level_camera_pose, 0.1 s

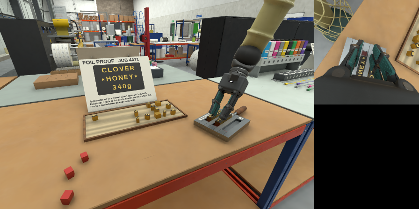R 235 271 496, -42 84 -34, -63 0 77, 29. Base. Camera 1210, 0 43 90, 100 0 0
R559568374458584466437500577029 B500500500

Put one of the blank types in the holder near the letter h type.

R556566375457584466437500578029
